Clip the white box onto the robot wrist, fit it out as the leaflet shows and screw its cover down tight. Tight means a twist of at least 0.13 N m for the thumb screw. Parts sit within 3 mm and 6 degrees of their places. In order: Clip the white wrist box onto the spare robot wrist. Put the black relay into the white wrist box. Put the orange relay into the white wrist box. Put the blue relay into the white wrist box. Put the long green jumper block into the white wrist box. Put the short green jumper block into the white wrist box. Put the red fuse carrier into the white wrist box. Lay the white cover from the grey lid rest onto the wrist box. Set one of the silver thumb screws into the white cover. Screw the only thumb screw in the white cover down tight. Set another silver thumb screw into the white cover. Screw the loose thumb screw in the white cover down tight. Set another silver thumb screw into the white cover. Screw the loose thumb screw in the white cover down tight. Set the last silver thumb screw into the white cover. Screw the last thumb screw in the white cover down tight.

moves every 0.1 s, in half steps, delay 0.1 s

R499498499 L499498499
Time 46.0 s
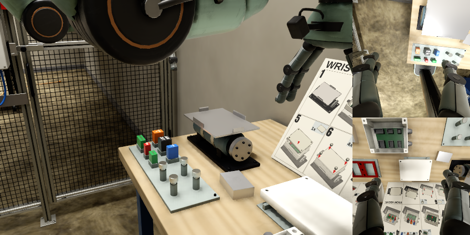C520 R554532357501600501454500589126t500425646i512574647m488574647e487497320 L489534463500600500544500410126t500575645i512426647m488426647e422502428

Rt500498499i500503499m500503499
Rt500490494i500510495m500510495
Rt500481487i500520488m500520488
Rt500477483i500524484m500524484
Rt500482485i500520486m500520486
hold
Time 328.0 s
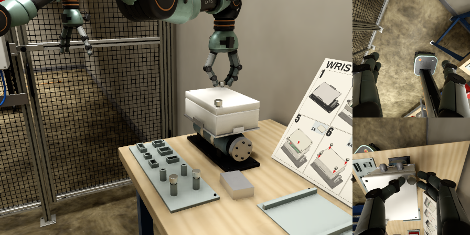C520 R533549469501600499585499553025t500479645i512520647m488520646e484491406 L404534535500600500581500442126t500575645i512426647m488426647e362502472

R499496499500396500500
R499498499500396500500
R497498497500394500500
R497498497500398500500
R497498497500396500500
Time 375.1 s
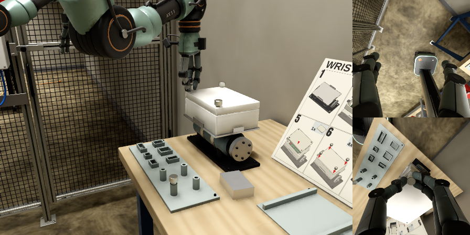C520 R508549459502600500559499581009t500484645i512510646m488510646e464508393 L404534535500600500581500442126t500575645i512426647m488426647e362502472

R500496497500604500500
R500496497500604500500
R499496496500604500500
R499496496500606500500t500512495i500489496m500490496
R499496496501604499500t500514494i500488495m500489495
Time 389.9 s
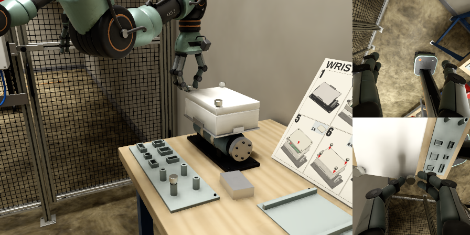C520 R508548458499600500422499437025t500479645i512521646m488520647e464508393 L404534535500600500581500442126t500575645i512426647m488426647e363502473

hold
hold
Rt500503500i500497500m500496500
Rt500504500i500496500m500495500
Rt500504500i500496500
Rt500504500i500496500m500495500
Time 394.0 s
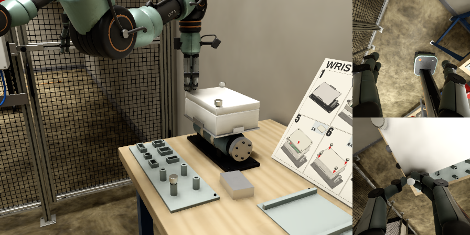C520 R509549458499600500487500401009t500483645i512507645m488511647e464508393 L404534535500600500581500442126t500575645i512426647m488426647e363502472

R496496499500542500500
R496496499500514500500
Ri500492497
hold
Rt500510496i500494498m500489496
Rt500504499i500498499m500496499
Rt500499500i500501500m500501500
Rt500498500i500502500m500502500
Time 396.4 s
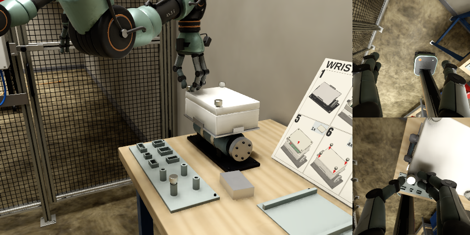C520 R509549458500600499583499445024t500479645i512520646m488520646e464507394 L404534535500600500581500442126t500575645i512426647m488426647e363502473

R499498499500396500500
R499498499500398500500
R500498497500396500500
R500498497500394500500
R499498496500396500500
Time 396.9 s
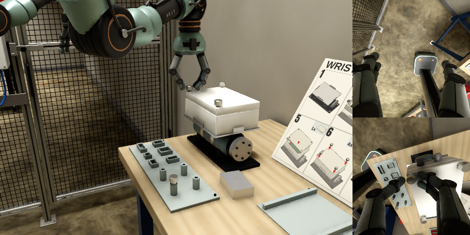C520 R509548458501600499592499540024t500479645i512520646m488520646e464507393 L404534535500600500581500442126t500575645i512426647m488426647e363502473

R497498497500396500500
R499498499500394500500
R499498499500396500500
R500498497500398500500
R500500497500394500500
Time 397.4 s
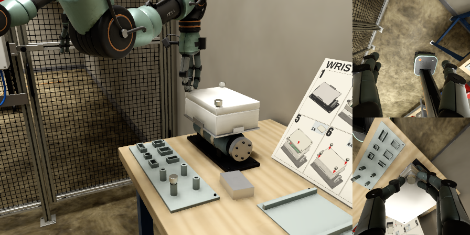C520 R508548459501600501517499599024t500479645i512520646m488520646e464508393 L404534535500600500581500442126t500575645i512426647m488426647e363502473

R499500499500396500500
R499498499500396500500
R499496499500396500500
R500496497500394500500
R500498497500396500500
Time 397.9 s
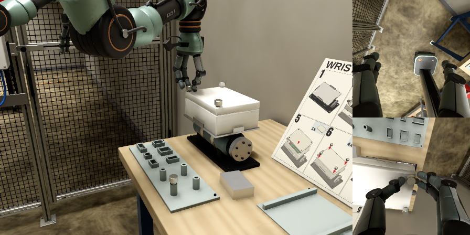C520 R508548459500600501426499568024t500479645i512520646m488520646e464507393 L404534535500600500581500442126t500575645i512426647m488426647e363502473

R499498499500396500500
R497498497500396500500
R497498497500396500500
R499498499501398499500
R499498499501408499500
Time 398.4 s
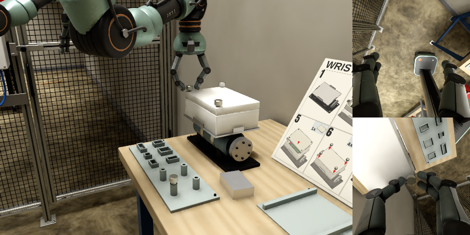C520 R508548458499600501403499476024t500479645i512520646m488520646e464507393 L404534535500600500581500442126t500575645i512426647m488426647e363502473

R500498497500426500500
R500498497500456500500
hold
hold
hold
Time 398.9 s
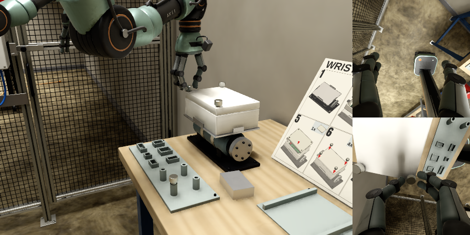C520 R508548458499600501423500436024t500479645i512520646m488520646e464508393 L404534535500600500581500442126t500575645i512426647m488426647e363502473

Rt500504500i500497500m500496500
hold
Rt500504500i500497500m500496500
Rt500504500i500497501m500496500
Rt500499500i500497501m500496500
Rt500499500i500496500m500496500
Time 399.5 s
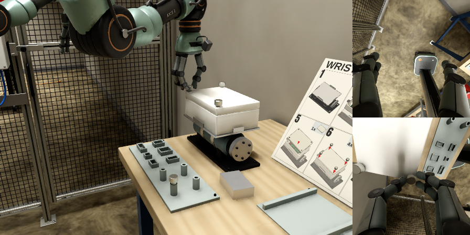C520 R508548458499600501423500436017t500482645i512517646m488516646e464508393 L404534535500600500581500442126t500575645i512426647m488426647e363502473

Ri500495500m500496500
Ri500495500m500495500
R497498497500512500500i500495500m500495500
R499498499500534500500i500495500m500501500
R500498497500554500500t500502500i500499500m500499500
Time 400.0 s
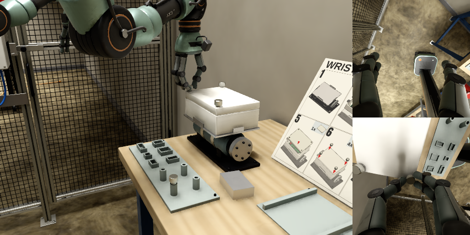C520 R508548458499600501419500442013t500481646i512511647m488511647e464508393 L404534535500600500581500442126t500575645i512426647m488426647e363502472

R500498497500568500500t500509497i500495498m500494497
R500498497500574500500t500515494i500492496m500488495
R500498500500576500500i500492496m500488495
R499498499500578500500i500492496m500487495
R499496499500576500500
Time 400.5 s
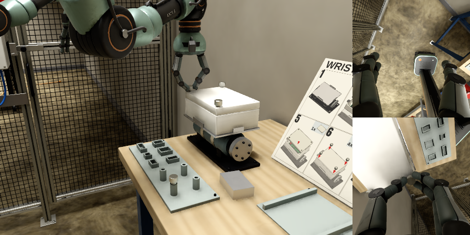C520 R508549458499600501400499505009t500484645i512509646m488511647e464508393 L404534535500600500581500442126t500575645i512426647m488426647e363502473

R499496499500578500500
R499496499501578499500
R499496499501576499500
R499496499500578500500
R499498499500578500500
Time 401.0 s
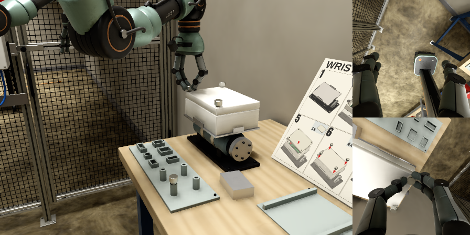C520 R508549458501600501429499571009t500484645i512508646m488511647e464508393 L404534535500600500581500442126t500575645i512426647m488426647e363502473

R500498497500578500500
R500496497500578500500
R500498497500578500500
R500498497500576500500
R500498497500578500500
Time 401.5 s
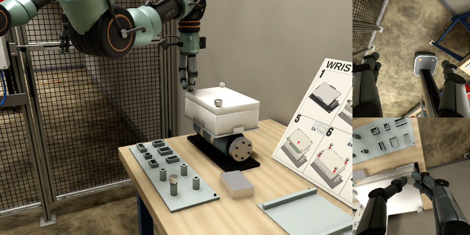C520 R508549459501600501495499600009t500484645i512508646m488511647e464508394 L404534535500600500581500442126t500575645i512426647m488426647e363502473

R500498497500578500500
R501498496500578500500
R501498496500576500500
R501498496500576500500t500513495i500492497m500486494
R501498496500576500500t500515494i500490496m500485494
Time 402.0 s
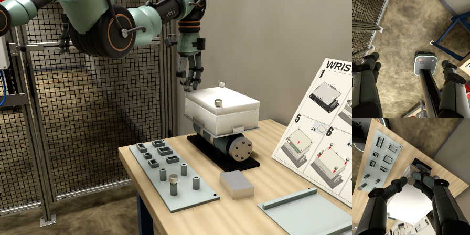C520 R508549459501600500564499577009t500484645i512508646m488511647e464507394 L404534535500600500581499442126t500575645i512426647m488426647e363502473

R500498494500578500500t500517493i500489496m500484493
R500498494500578500500t500518492i500489495m500483492
R499498496500576500500
R499498496500578500500
R499498496500576500500
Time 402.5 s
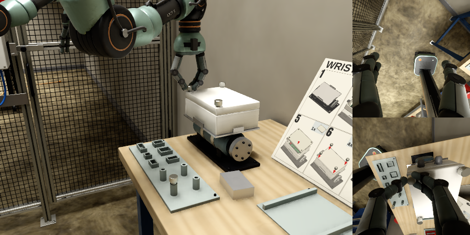C520 R509549459501600499599499515008t500484645i512508646m488511647e464507394 L404534535500600500581500442126t500575645i512426647m488426647e363502472

R499498496500578500500
R497498494500578500500
R497498494500578500500
R499498496500576500500
R499498496500576500500
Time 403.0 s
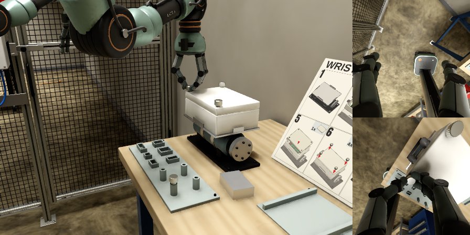C520 R509549458500600499583499444008t500484645i512508646m488511647e464507394 L404534535500600500581500442126t500575645i512426647m488426647e363502472

R497498497500578500500
R497498497500568500500
R497496497500544500500
R499498499500496500500
hold
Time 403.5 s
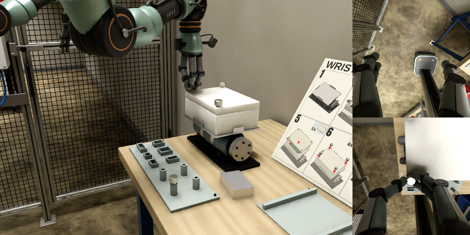C520 R509549458499600498542499409008t500484645i512508646m488511647e464507394 L404534535500600500581500442126t500575645i512426647m488426647e363502472

hold
hold
hold
R499498499500512500500t500516493i500491496m500484493
R499498499500522500500t500515494i500492497m500485493
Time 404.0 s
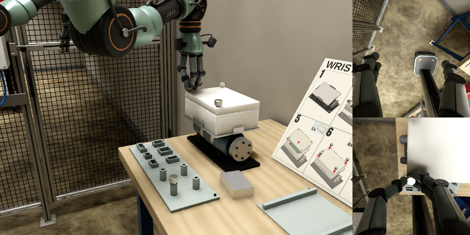C520 R509549458499600498546499411008t500484645i512508646m488511646e464507394 L404534535500600500581500442126t500575645i512426647m488426647e363502472

R499498499501526499500t500517493i500491496m500483492
R499498499501528499500t500519491i500489495m500481491
R499498499500528500500t500521490i500487494m500479490
R499498499500526500500t500522489m500478489
R499498499500520500500
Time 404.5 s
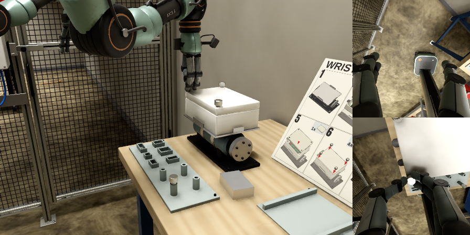C520 R509549458499600499523499403008t500484645i512507646m488511647e464507394 L404534535500600500581500442126t500575645i512426647m488426647e363502473

R499498499500514500500
R499498499500510500500i500487494
R499498499500510500500
R499498499501510499500
R499498499501510499500
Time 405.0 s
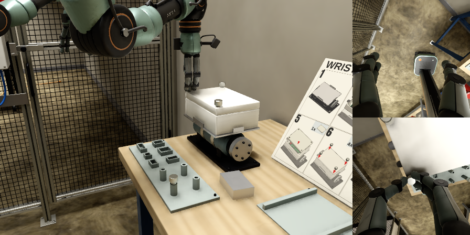C520 R509549458499600499513499401008t500484645i512507646m488511647e464507394 L404534535500600500581500442126t500575645i512426647m488426647e363502473

R499498499501510501500
R499498499501510501500
R499498499500512500500
R499498499500512500500
R499498499500510500500
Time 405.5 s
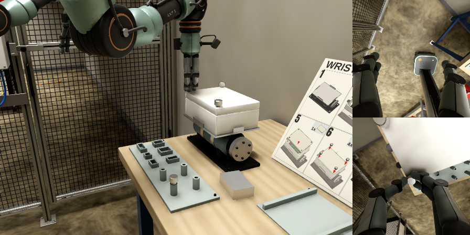C520 R508549458499600499504499400008t500484645i512507646m488511647e464507394 L404534535500600500581500442126t500575645i512426647m488426647e363502473

R499498499500510500500
R499498499501510499500
R499498499501510499500
R499498499500510500500
R499498499500510500500
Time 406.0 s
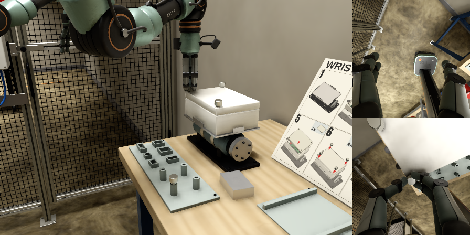C520 R508549458499600499497499400007t500484645i512507646m488511647e464507394 L404534535500600500581500442126t500575645i512426647m488426647e363502473

R499498499500510500500
R499498499500510500500
hold
R499498499500504500500
hold
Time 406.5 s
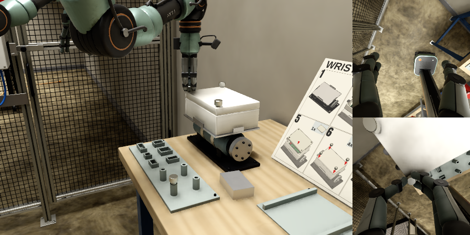C520 R508549458499600499490499401007t500484644i512507646m488511647e464507394 L404534535500600500581500442126t500575645i512426647m488426647e363502473

hold
Rt500511496i500494498m500488495
Rt500499500i500499500m500499500
Rt500498500i500501500m500501500
Rt500498500i500503500m500502500
Rt500497500i500504500m500503500
Rt500492500i500514500m500510499
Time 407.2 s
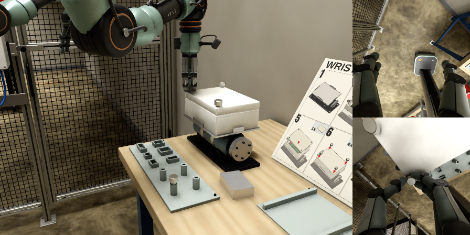C520 R509549458499600499489499401012t500482645i512508646m488514647e464507394 L404534535500600500581500442126t500575645i512426647m488426647e363502473

Rt500491500i500518500m500513499
Rt500495500i500517500m500510499
Ri500507500m500504500
hold
R500494497501490499500i500498500
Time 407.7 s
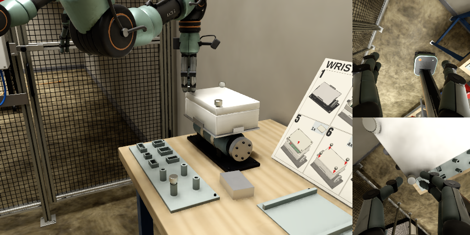C520 R508549458499600499489499401035t500474645i512527646m488525646e464507394 L404534535500600500581500442126t500575645i512426647m488426647e363502473

R500490497500472500500
R499480496500448500500
R499468496500426500500
R495470486500412500500
R488482473501410501500
